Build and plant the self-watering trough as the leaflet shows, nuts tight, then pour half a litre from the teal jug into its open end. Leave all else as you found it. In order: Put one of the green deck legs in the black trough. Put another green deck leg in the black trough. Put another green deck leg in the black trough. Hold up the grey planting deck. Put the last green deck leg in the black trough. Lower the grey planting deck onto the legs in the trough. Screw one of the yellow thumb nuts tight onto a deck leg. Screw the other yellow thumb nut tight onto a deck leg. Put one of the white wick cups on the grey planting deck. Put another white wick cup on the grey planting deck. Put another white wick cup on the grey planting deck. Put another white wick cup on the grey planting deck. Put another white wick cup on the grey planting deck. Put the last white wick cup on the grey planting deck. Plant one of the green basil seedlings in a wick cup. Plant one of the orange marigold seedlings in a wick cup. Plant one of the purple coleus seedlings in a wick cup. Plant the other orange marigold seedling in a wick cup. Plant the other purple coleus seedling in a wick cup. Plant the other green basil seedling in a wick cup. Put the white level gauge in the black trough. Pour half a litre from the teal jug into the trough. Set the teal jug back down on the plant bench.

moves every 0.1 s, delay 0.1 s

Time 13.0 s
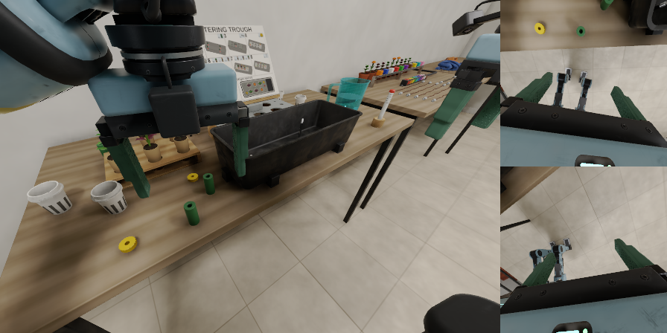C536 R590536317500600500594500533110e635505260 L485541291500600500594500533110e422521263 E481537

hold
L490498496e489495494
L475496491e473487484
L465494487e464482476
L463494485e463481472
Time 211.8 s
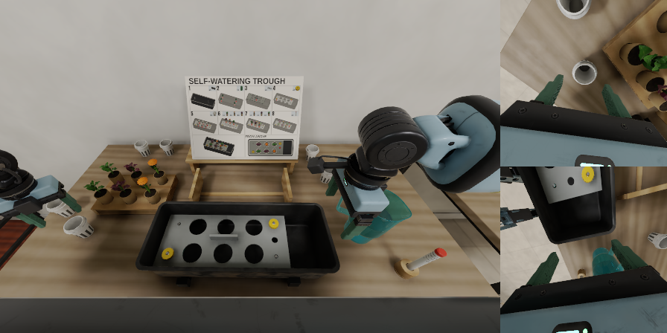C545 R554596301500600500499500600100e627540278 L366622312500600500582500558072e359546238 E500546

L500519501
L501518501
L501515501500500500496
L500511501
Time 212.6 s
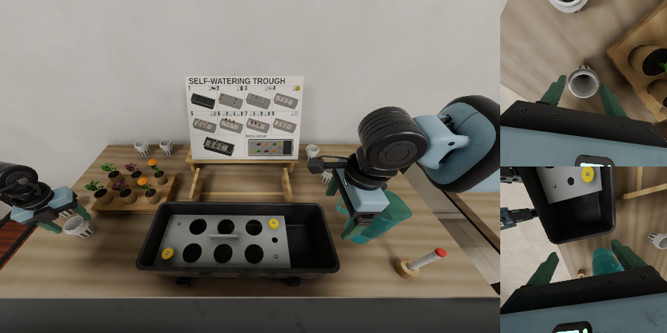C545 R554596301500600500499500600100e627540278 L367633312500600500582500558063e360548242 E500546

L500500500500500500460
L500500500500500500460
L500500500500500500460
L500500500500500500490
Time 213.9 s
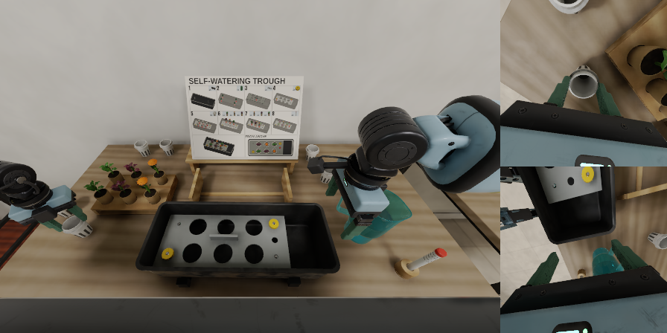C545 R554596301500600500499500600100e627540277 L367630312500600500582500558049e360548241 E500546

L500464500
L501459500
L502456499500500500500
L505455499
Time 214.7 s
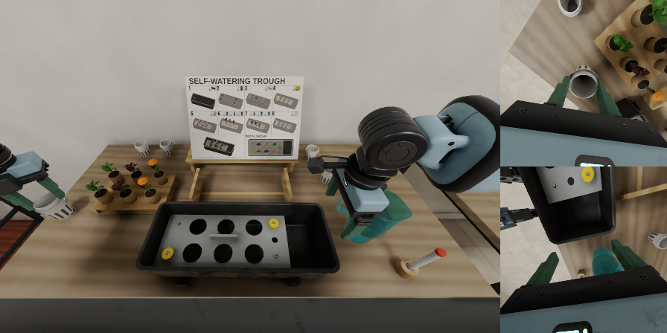C545 R554596301500600500499500600100e627540278 L372600312500600500582500558049e358544236 E500546

L547497492e502494508
L547499492
L547500493
L546504492
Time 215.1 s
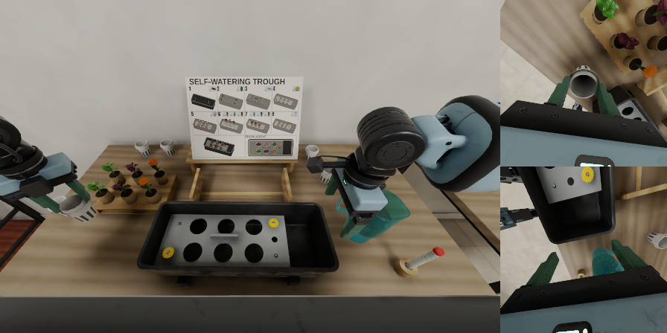C545 R554597302500600500499500600100e627540278 L394599309499600500582500558049e359543239 E500546

L546502492e506493519
L545501492
L545500493
L545501493e512491528
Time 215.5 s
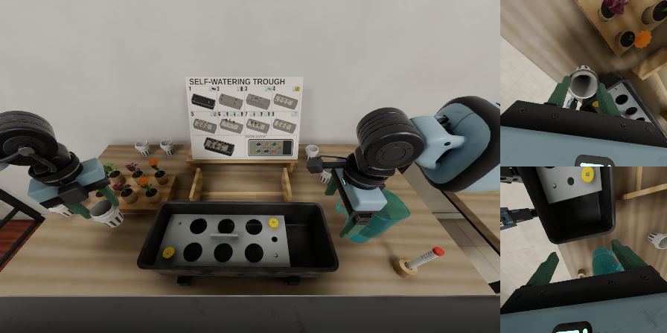C545 R554597302500600500499500600100e627540278 L414600306500600500582500558049e361540248 E500546

L546500493
L546500492
L546500490
L546500487e522489533
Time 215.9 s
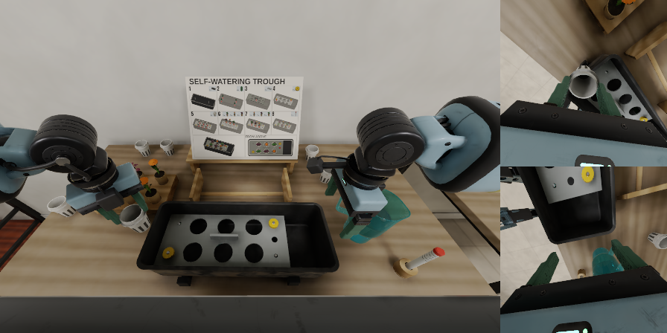C545 R554597302500600500499500600100e627540278 L434600302500600500582500558049e367537260 E500546

L545499485
L543499484
L540500486
L535506487
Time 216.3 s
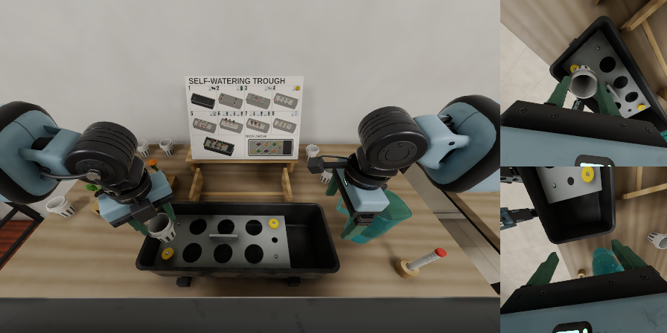C545 R554596301500600500499500600100e627540278 L453599295500600500582500558049e378532274 E500546

L528512490e525499523
L517518494
L507521497
L501519499
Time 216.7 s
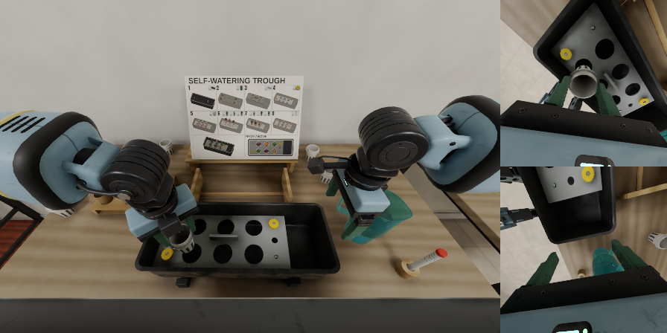C545 R554596301500600500499500600100e627540277 L463605291500600500582500558049e388532284 E500546

L499515499
L500508500
L500503500
hold
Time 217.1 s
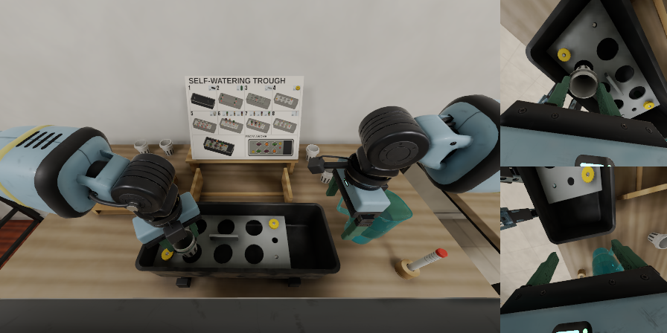C545 R554595301500600500499500600100e627540277 L463610291500600500582500558049e389536285 E500546

hold
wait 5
L500507500
L501515500
L501520499
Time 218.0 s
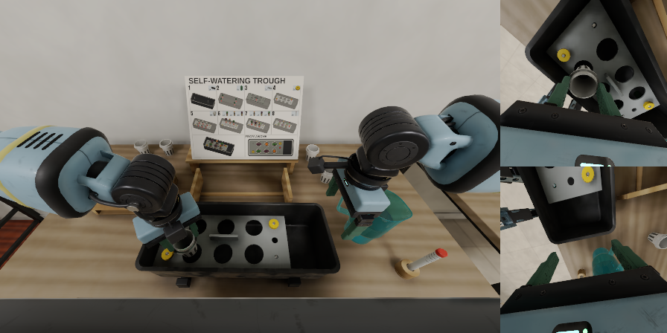C545 R554595301500600500499500600100e627540277 L463611291500600500582500558049e389536285 E500546

L500520500
L500518500
L500516500
L500515499e503505502
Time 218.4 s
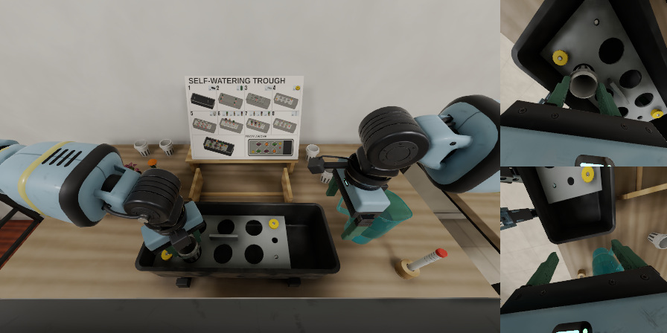C545 R554596301500600500499500600100e627540277 L463620291500600500582500558049e390541286 E500546

L500514499
L500512500
L499511500
L500509501
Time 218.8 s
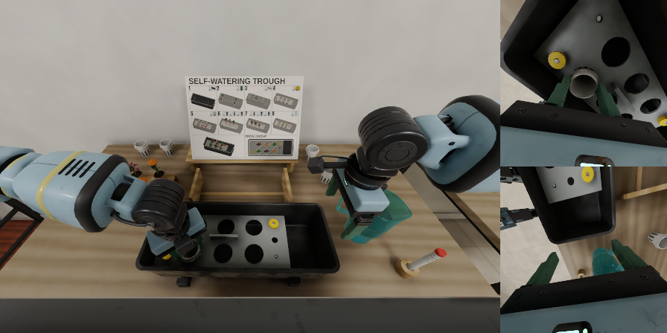C545 R554596301500600500499500600100e627540278 L463626291500600500582500558049e391544288 E500546

L500508500
L500506499
L500505500500500500514
L500503500500500500509
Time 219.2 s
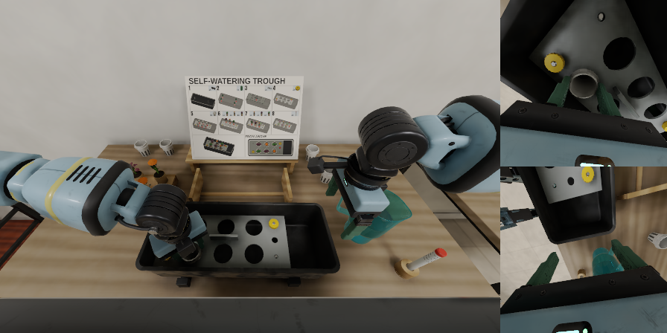C545 R554596301500600500499500600100e627540278 L463629291500600500582500558049e391547288 E500546

hold
hold
hold
hold
L500490500
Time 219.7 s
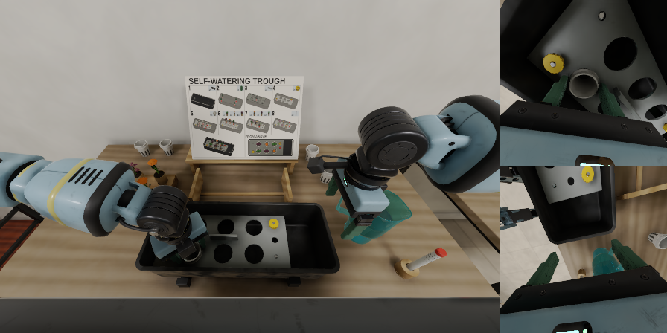C545 R554596301500600500499500600100e627540278 L463630291500600500582500558058e391547288 E500546

L500479500500500500503
L500468500
L497464500
L486465504
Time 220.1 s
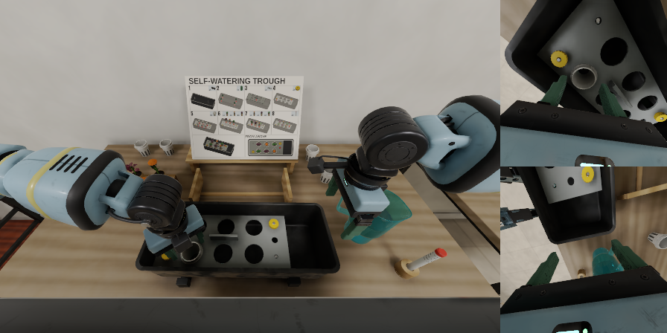C545 R554596301500600500499500600100e627540278 L463620291500600500582500558061e390543287 E500546

L472471507500500500505e474482475
L461483510
L456493512
L454498513
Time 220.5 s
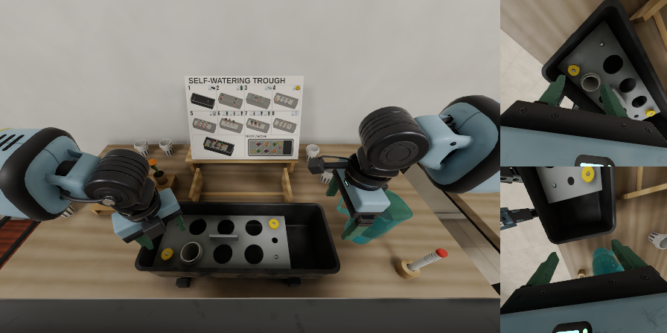C545 R554595300500600500499500600100e627540277 L450609294500600500582499558066e379536276 E500546

L453499514500500501503
L453500515e479503466
L453500516
L453501516500499500500
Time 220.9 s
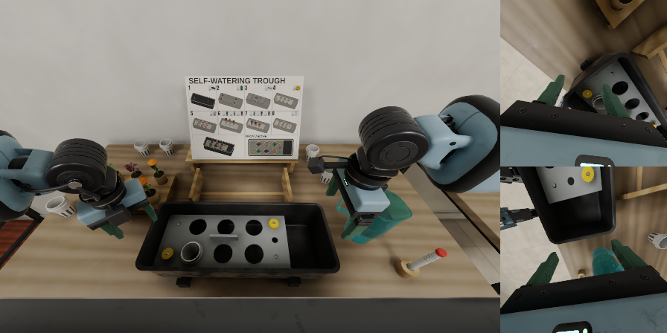C545 R554596301500600500499500600100e627540278 L430609300500600500582500557069e368539261 E500546

L453502515
L454500516500498501500
L454500517500498501505
L455500517
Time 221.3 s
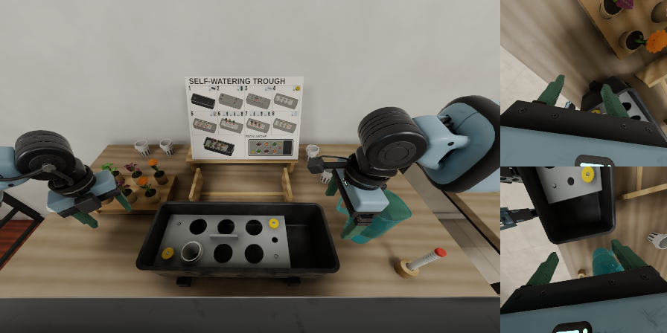C545 R554596301500600500499500600100e627540278 L410610307500600500581500559070e362541249 E500546

L456500518500499500497
L456500517500498500500
L455500515500498501500e499498495
L455500515
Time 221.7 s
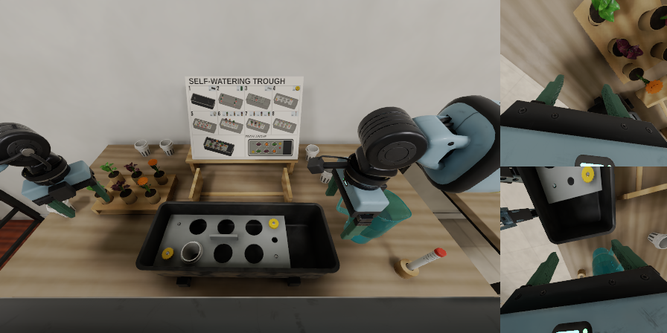C545 R554596301500600500499500600100e627540278 L390610314501600499579500561071e361543245 E500546

L455500516501499501500
L455503515500498500500
L455501516
L455501516500498501504
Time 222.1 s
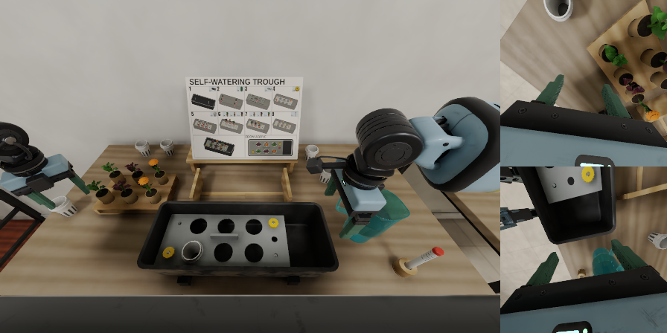C545 R554597302500600500499500600100e627540278 L371611322501600500578500562071e361543246 E500546

L454501516
L455500515501499501500e506497517
L456501514501499500500
L460502513501498501500
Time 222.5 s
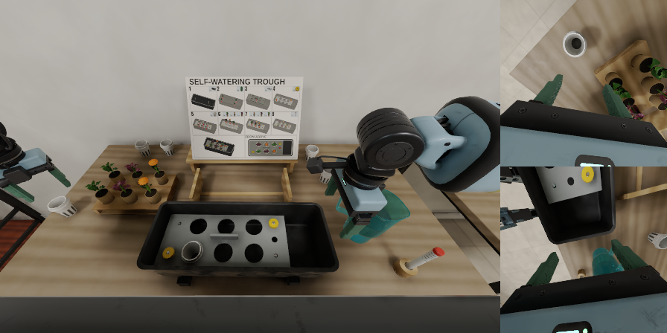C545 R554597302500600500499500600100e627540278 L354611327500600499577500564075e363543252 E500546

L467507511
L479515507
L490520504500500500503
L497520502
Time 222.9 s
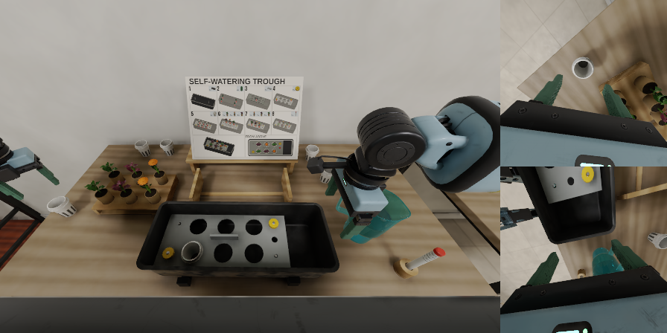C545 R554596301500600500499500600100e627540278 L339615331500600500576500565076e367545260 E500546

L499516500500500501495
L500509500
hold
hold
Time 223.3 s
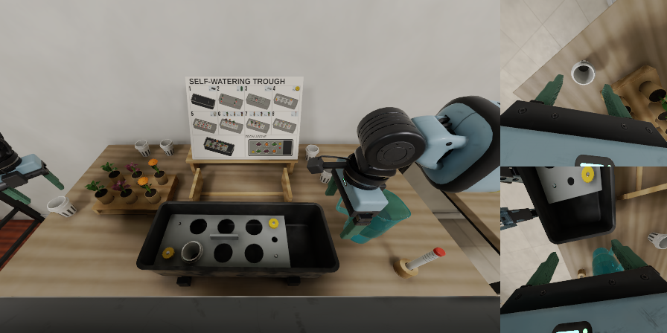C545 R554596301500600500499500600100e627540278 L339621332499600500576500565073e368548263 E500546

hold
L500500500
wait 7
L500507500500500499497
L500514500500500499494
L500519500
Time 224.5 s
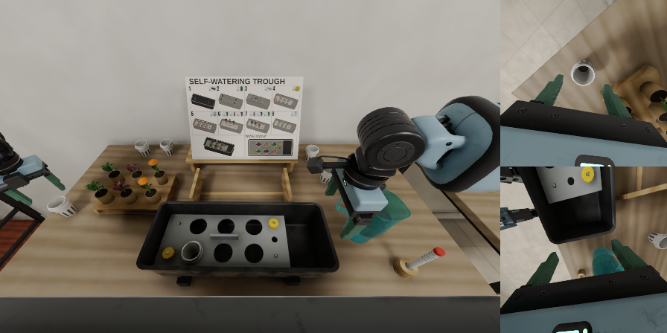C545 R554596301500600500499500600100e627540278 L339623332500600500576500565073e368548263 E500546

L499519500500500500492
L500518500
L500515499500500500494
L500512499
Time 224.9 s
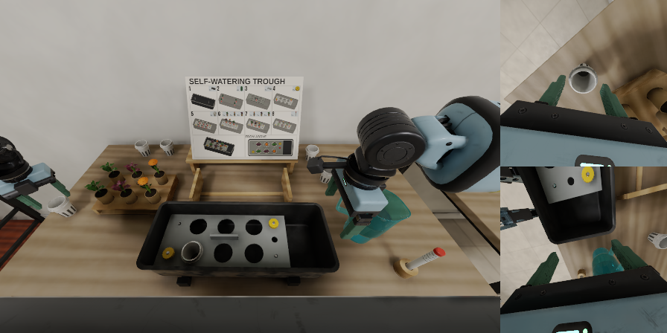C545 R554596301500600500499500600100e627540278 L339631332500600500576500565064e370552265 E500546

L499509500
L500505500
hold
L500500500
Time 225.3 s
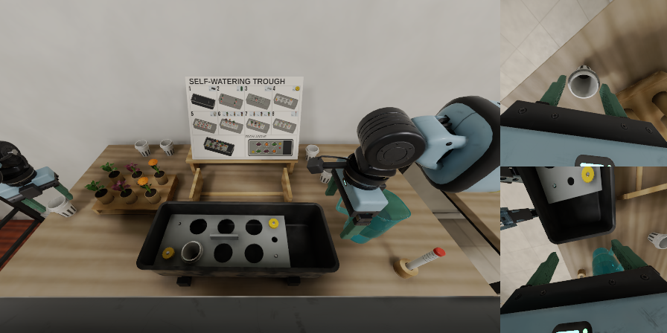C545 R554596301500600500499500600100e627540278 L339634331500600500576500565064e371554266 E500546

L500500500500499500460
L500500500500500500460
L500500500500500500460
L500500500500500500460
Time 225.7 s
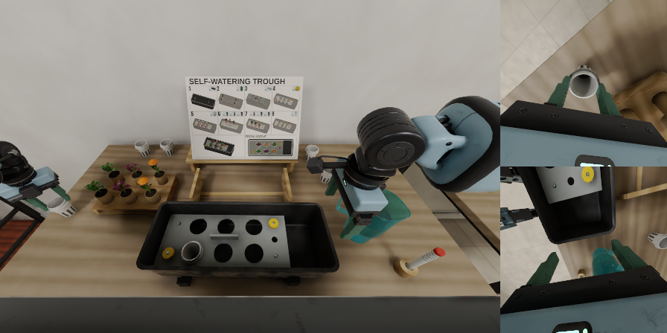C545 R554596301500600500499500600100e627540278 L339634331500600500576500565049e371554266 E500546

L500500500500500500490
L500500500500500500490
L500500500500500500490
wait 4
L500490501
L500479501
L500469501
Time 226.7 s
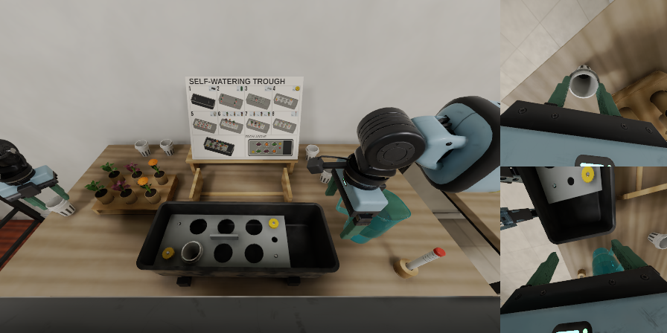C545 R554596301500600500499500600100e627540278 L339631332500600500576500565048e370554266 E500546

L500464500
L500458499e493479491
L501454499
L502452497
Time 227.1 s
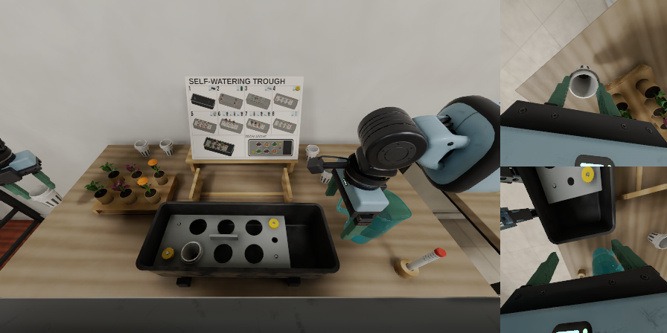C545 R554596301500600500499500600100e627539277 L339614331500600500576500565048e368545261 E500546

L505453496
L517467490
L530480486
L538491483
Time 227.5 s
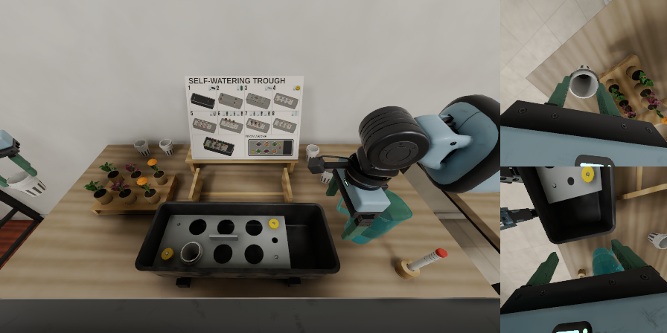C545 R554596301500600500499500600100e627540277 L344597328500600500576500565048e365539255 E500546

L543497482
L545499481
L546499481e494501482
L545500482
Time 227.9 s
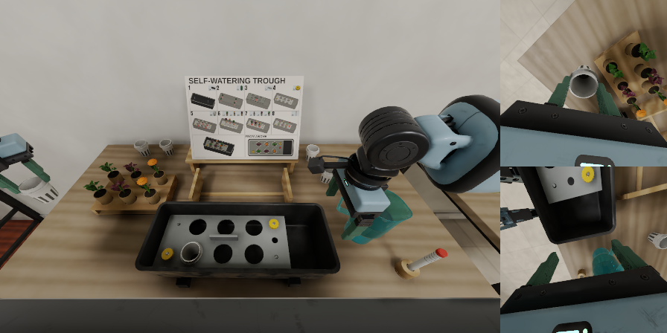C545 R554596301500600500499500600100e627540277 L362595320499600500576500565048e360540244 E500546

L545500484500501499500
L546501487500503499500
L548502491499504499500
L549502494499505499500
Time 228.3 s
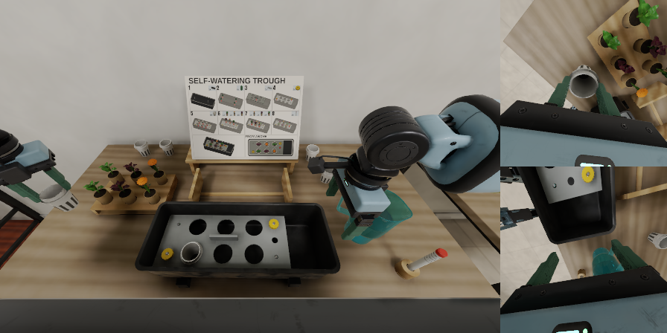C545 R554595301500600500499500600100e627540277 L381595314500600501577500563048e359540239 E500546

L548502496500506499500
L548502498500507500500e506491518
L547503498500506500500
L546502499500506499500
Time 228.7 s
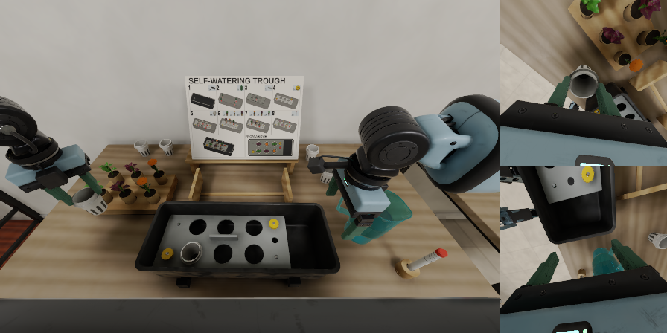C545 R554595301500600500499500600100e627540277 L402596312500600500583500556048e361538246 E500546

L546503498500506499500
L547503498500506500500
L547502497500507500500e517489529
L547502497500507499500
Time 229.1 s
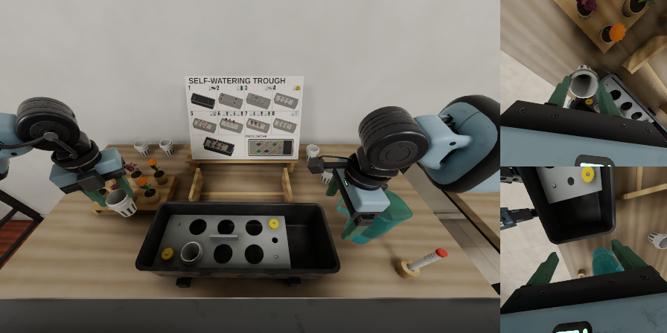C545 R554596301500600500499500600100e627540278 L422597312500600500587500548048e366535257 E500546

L546501497500506499500
L546503496499506500500e523492532
L546500498500506500500
L545501498500506500500
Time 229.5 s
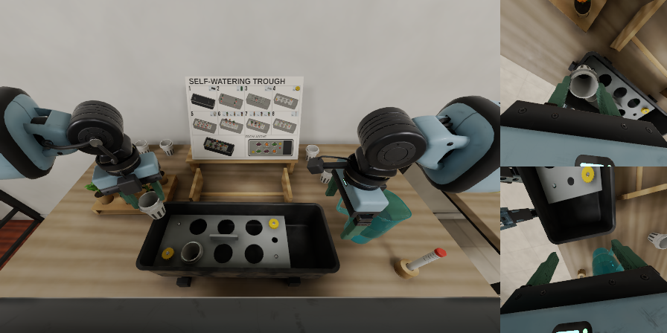C545 R554596301500600500499500600100e627539277 L442598310500600500592500540048e375531270 E500546

L544502499500506499500
L538509499500505499500e528497525
L531514499500504499500
L519518499500503500500
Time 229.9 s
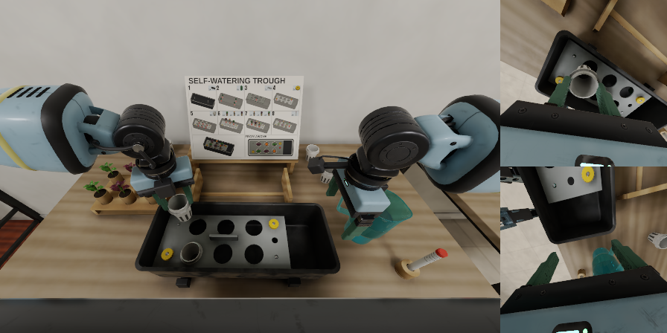C545 R554595300500600500499500600100e627540277 L459600310500600500595500533048e387529282 E500546

L509521500
L502519500
L500515500
L500508500
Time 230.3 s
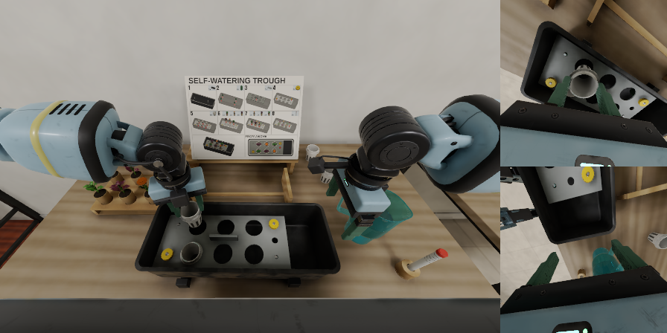C545 R554595300500600500499500600100e627540277 L463608309500600500595500531048e393532287 E500546

hold
hold
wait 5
L500508500
L500516500
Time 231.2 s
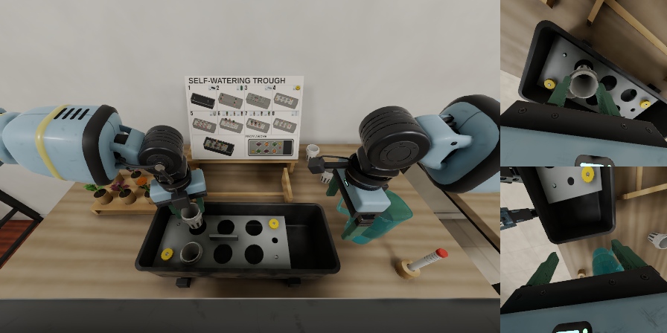C545 R554595300500600500499500600100e627540277 L463610310500600500595500531048e393533287 E500546

L500520501
L501519502
L501518501
L500517500
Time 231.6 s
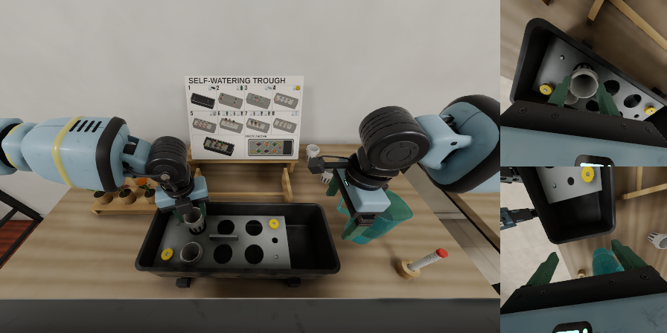C545 R554595300500600500499500600100e627540277 L463617310500600500595500531048e394537289 E500546

L500516499e502505501
L500515499
L501513500
L500513499500500500500
